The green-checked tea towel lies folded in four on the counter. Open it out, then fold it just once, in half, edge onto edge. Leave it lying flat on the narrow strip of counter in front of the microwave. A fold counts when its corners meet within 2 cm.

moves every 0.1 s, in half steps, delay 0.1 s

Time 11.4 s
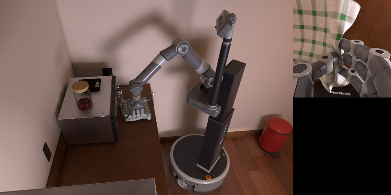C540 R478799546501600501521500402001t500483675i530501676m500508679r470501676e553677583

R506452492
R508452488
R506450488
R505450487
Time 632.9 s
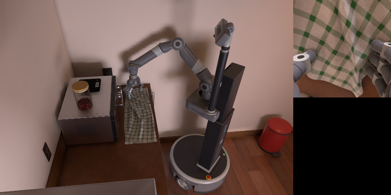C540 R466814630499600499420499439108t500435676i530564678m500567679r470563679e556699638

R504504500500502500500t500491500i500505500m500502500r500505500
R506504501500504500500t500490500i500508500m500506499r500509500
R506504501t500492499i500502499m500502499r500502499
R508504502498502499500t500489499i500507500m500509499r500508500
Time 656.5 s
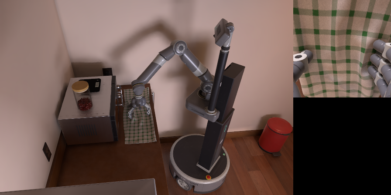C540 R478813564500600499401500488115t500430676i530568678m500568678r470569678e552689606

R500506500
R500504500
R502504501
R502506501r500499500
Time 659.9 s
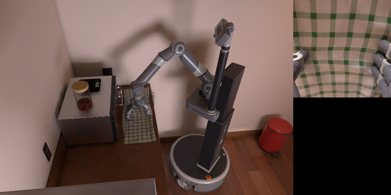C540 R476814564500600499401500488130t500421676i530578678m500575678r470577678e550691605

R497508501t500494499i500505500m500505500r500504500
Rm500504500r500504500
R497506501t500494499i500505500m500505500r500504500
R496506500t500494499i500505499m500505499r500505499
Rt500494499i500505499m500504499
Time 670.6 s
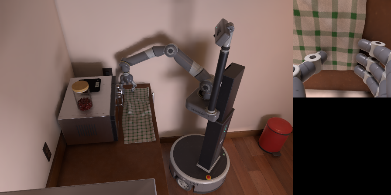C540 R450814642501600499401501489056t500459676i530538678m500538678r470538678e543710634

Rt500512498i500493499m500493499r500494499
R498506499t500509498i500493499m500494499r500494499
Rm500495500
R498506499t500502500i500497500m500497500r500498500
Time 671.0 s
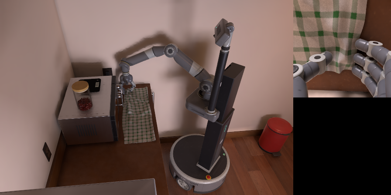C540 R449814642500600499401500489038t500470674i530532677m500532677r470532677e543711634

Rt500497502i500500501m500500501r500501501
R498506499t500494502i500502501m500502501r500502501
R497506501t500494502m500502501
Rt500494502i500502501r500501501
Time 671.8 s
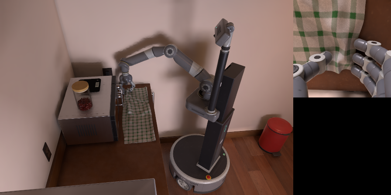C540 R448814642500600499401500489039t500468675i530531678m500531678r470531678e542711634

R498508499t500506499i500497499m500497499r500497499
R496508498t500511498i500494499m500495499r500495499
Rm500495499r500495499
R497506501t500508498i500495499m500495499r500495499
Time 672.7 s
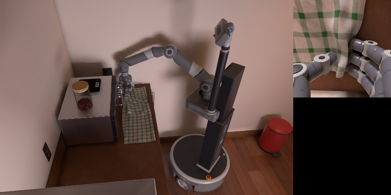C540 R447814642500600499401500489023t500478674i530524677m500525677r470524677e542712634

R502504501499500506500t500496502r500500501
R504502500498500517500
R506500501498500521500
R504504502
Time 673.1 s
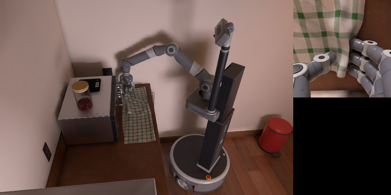C540 R447813642494600498401494489024t500477674i530524678m500525678r470524678e545709635

R502506501500500504500
Rt500496501i500501500m500501500r500501500
Rt500494501i500503500m500502500r500503500
R502506501m500503500
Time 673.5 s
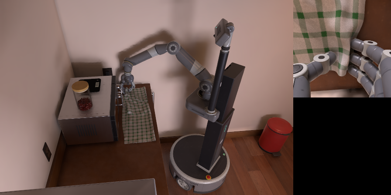C540 R447813642489599499401489489025t500477675i530524678m500525678r470524678e548706636

Rt500493501
Rt500492502
Rt500493502m500499500r500499500
R503504499r500499500
Rt500495502m500501500
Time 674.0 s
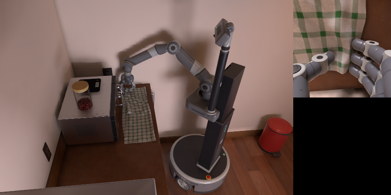C540 R447813642489599498401488489031t500473675i530527678m500527678r470527678e548706637

Rt500501501i500498500m500499500r500499500
R502506501t500505499i500497499m500498499r500497499
Rt500507498i500496499m500496499r500496499
Rt500504499m500497500
Rt500501500i500499500m500499500r500499500
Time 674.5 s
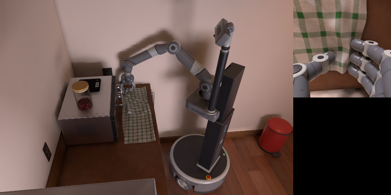C540 R448813642489599498401489489026t500476674i530525677m500525677r470524677e548706637

Rt500498501
hold
Ri500500501m500501501
Rt500497502r500501501
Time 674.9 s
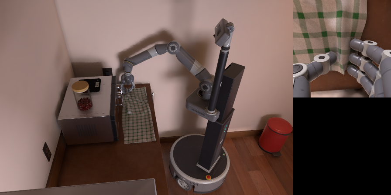C540 R448813642489599498401488489023t500478674i530524677m500524677r470523677e548706637

Ri500501501
hold
R500506500499500497500i500499500
R499508502501500485500t500498501i500499500m500499500r500499500
R497510501501500476500
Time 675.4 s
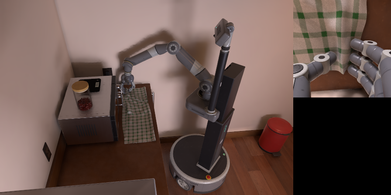C540 R448813642489599498401489489025t500477675i530524678m500525678r470524678e548706637

R495508497500500482500
hold
hold
hold
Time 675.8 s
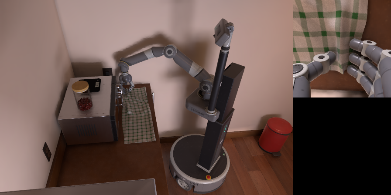C540 R447813642501600499401500489025t500476675i530523678m500524678r470523678e542712634

hold
R503506499
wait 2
R500506500502500496500
R498504499502500488500
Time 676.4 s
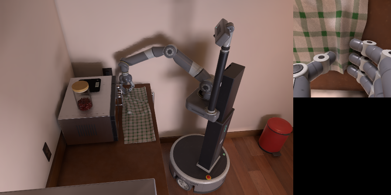C540 R447813642501600499401500489025t500476675i530523678m500524678r470523678e542712634

R498502499500500482500
R498504499500500487500
R503506499
R507506499t500497500i500503500m500502500r500503500
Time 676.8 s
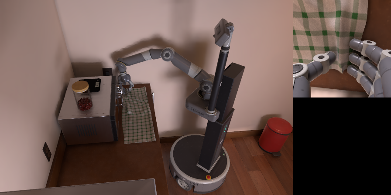C540 R447813642509600499401508489025t500476675i530523678m500524678r470523678e537717631

R511504501t500495500i500504500m500503500r500504500
R513504500t500486500i500513500m500512500r500513500
R513504500t500495500i500506500m500505500r500506500
R513504500t500489500i500513500m500512500r500513500
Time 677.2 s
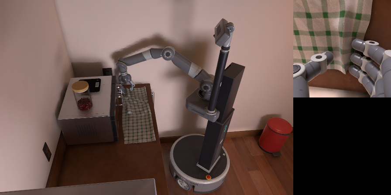C540 R449813642509600499401509489033t500471676i530527677m500527678r470527678e538715631

R511504501t500496500i500509501m500508501r500509501
R512504502t500488500i500517500m500516500r500517500
R512504502t500495500i500511501m500510501r500511501
R511504501t500488500i500518500m500517500r500518500
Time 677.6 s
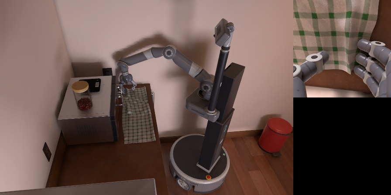C540 R451813642509600499401509489053t500462676i530538678m500538678r470538678e540713632

R512504499t500494500i500511500m500511500r500511500
R512504499t500487500i500518499m500517499r500518499
R512504499t500493500i500511500m500510499r500511500
R512504499t500487500i500517499m500516499r500517499
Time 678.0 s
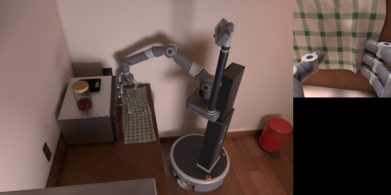C540 R454813643509600500401509489082t500450676i530556677m500556678r470556677e542711633

R511504501t500493500i500510499m500509499r500510499
R511504501t500486500i500516499m500515499r500516499
R513504500t500492500i500509500m500508500r500509500
R513502500t500486500i500515499m500514499r500515499
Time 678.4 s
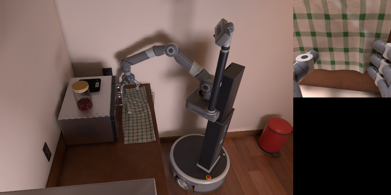C540 R456813643509600499401509489109t500439676i530571677m500571677r470571677e544709633

R511502501t500493500i500507500m500505500r500506500
R511502501t500487500i500512499m500510499r500511499
R511502501i500507500m500506500
Ri500505500r500505500
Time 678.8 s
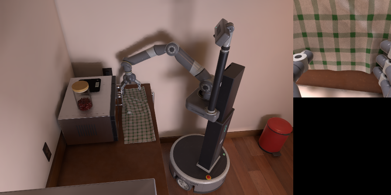C540 R459812643509600499401509489131t500428676i530583676m500582676r470582676e546706634

Ri500500501m500500501r500500501
Ri500497501m500497502r500497501
Ri500495501m500495502r500495501
Ri500494501m500494502r500494501
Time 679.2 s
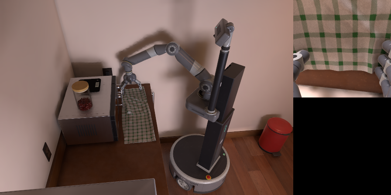C540 R459812643509600499401509489138t500422676i530584677m500584677r470584677e546706634

Ri500493501m500493501r500493501
Ri500493501m500492501r500494501
Ri500494501m500493501r500494501
Ri500495501m500494501
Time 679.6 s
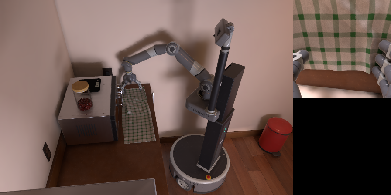C540 R459812643509600499401508489133t500422676i530578677m500578678r470578677e546706634

Ri500496501m500495501r500496501
Ri500496501r500497501
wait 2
Rr500499501
R504508500500500500500i500499501
R504514500500500509500r500500501
R506514501499500511500m500499500
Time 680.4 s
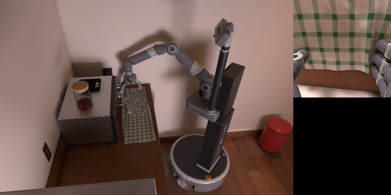C540 R459812643507600499401507489128t500422676i530574678m500574678r470574679e547705634

R504508500r500501500
R500504500500500500500i500499500
R500506500m500501500
Ri500500499r500501499
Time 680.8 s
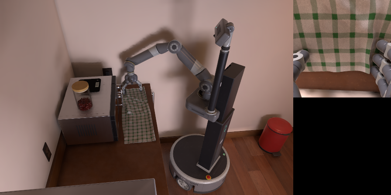C540 R459813643501600499401501489128t500422676i530574679m500573678r470574679e550702635

R500506500m500502500
R500508500
Ri500501500
Rt500499500i500502500m500503500r500502500
R503508499
Rt500497500i500503501m500504500r500503500
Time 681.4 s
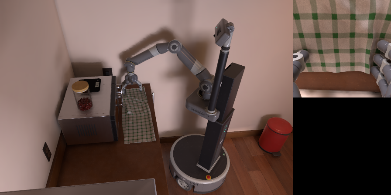C540 R460814643500600499401500489130t500422676i530576678m500575678r470576678e550702635

R503508499m500504500
R503508499t500497499i500503500m500505499r500503499
R504508500i500502500r500503500
Rt500497499i500503500m500504499r500504500
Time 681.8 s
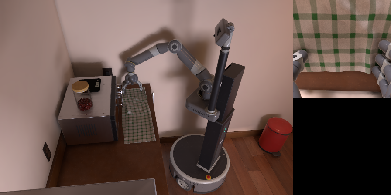C540 R460814643500600499401500489137t500420676i530579678m500580678r470579678e551702635

R503508499t500496500
R502508501t500495500i500503500m500503500r500502500
R502508501
R503508499t500497500i500502500m500502500r500502500
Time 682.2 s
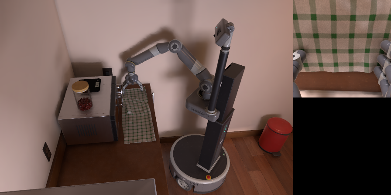C540 R460814643500600499401500489144t500416675i530582678m500583677r470582678e551702636

R504508500
Rt500497500i500502500m500502501r500502501
R502510501t500498500i500502500
R502510501t500497500i500502500r500502501
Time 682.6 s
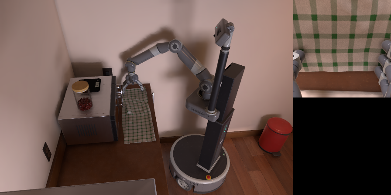C540 R461814643500600499401500489148t500413676i530584678m500585678r470585678e551701636

R504510500i500502500m500501500r500501500
Rt500497500i500503500m500502500r500502500
R504508500
Rt500498499m500501500
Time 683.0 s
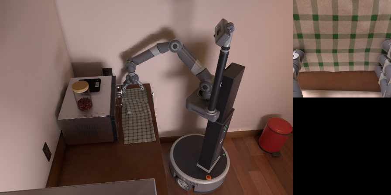C540 R461814643500600499401500489151t500412676i530586678m500586678r470586678e552701636

Rt500499500m500501500r500501500
Rt500506502i500497501m500497501r500497501
Rt500511504i500494502m500494502r500494502
Rt500514504i500493502m500493502r500493502
Ri500493502
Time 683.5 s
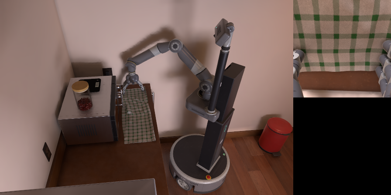C540 R462814643500600499401500489150t500413677i530586678m500586678r470586678e552701636

hold
Rm500496501r500496501
Rt500504501m500497501r500497501
Rt500503500i500497500
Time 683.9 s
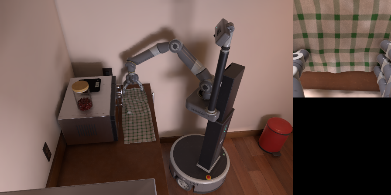C540 R462813643501600499401501489138t500421679i530582679m500582679r470582679e551701635

Rt500500499i500499500m500499500r500499500
Rt500499499
R502512501t500498499m500500499r500500499
R500500500500500500500
R500504500t500497500i500501500m500501500r500501500
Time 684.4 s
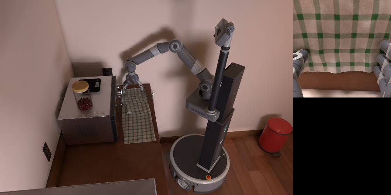C540 R462813643501600499401500489139t500420678i530582679m500582679r470582679e552701635

R502508501499500497500t500493499i500504499m500504500r500504500
R502502501t500491499i500507499m500506500r500506500
R502496501499500497500t500492498i500507499m500505499r500505499
R502488501t500495499i500505499m500504499r500504499
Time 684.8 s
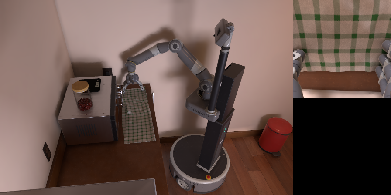C540 R462813643501600499401501489152t500412677i530587678m500588678r470588678e552701636

R500482500m500502500
R500478500501498498500i500500501m500501500r500501500
R500478500i500499500m500499500r500499500
R503474495500500500500
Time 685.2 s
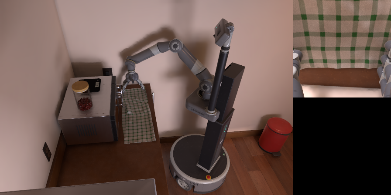C540 R462809643502600499401502488152t500409676i530590678m500590678r470590678e552700635

R507468490i500499500
R512464486
R511464483
R510470485
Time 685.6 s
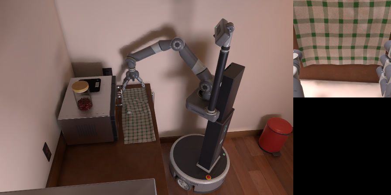C540 R464802641502600499401502488152t500408676i530589678m500589678r470589678e555696633

R509476487
R506486492
hold
hold
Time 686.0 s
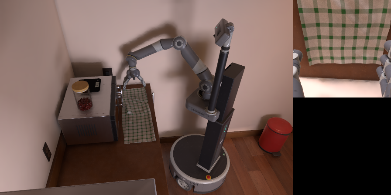C540 R465798638502600499401502488152t500408676i530589678m500589678r470589678e558693631

R504498488t500503500i500497500m500497500r500497500
R508496472t500502501i500499501m500498501r500498501
R510494454t500506502i500497501m500497501r500497501
R512496438499500502500t500506500i500493500m500493500r500493500
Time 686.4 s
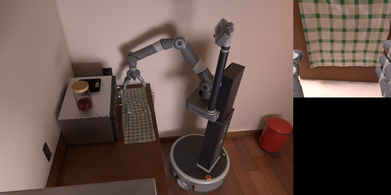C540 R466797634502600499401502489152t500410676i530588678m500587678r470587678e558692630

R516494425t500511500i500489500m500489500r500489500
R522492419t500509499i500490499m500490499r500490499
R521492416t500508499i500490499m500490499r500490499
R518494417t500506499i500490499m500489499r500489499
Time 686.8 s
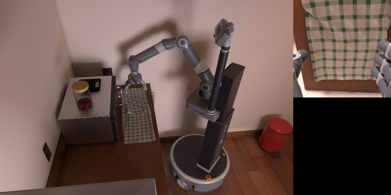C540 R469796620501600499401501489133t500420677i530577679m500576679r470576679e561687624

R517498419500500500500t500506500i500489500m500490500r500490500
R517500423t500507499i500495500m500494500r500494500
R516502421t500508499i500496500m500497500
R516500416t500498500i500499500m500498500r500498500
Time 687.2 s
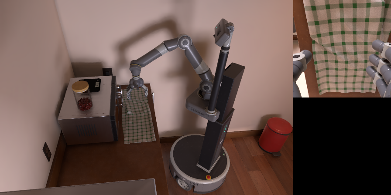C540 R473796602501600499401501489115t500427676i530565678m500565678r470565678e563684617

R515502413t500501501i500495500m500496500r500496500
R513502414t500504500i500499500m500499500r500499500e493500478
R509502417t500506500i500498500m500498500r500498500
R508500419t500510500i500497500m500497500r500497500
